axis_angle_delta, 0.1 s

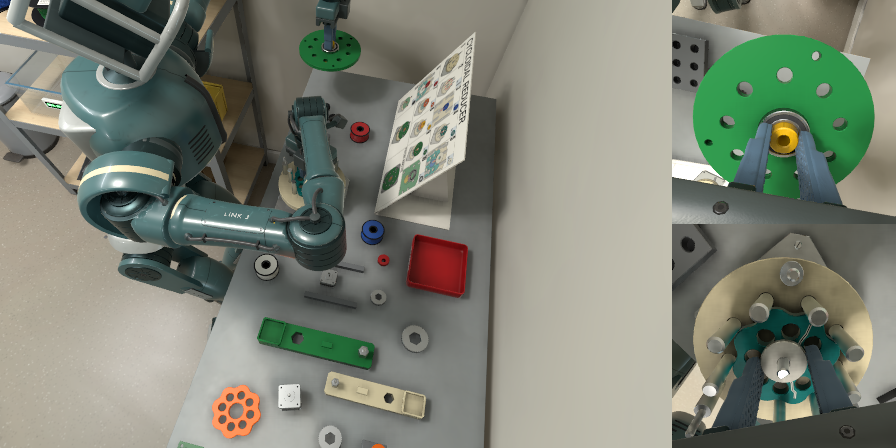R 347 -22 89, 0 0 -100, 76 -65 0, 39. L 416 332 205, 0 -1 -100, 33 94 -1, 23. Base. Camera 330 -622 883, 7 50 -86, 100 -8 3

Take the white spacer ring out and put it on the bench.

right position: 0.0 0.0 0.4; rotation: 0.47 -0.86 -0.21 0.1; gripper: 3.5
left position: 0.0 0.0 0.1; gripper: 1.4
base: 0.0 0.0 0.0
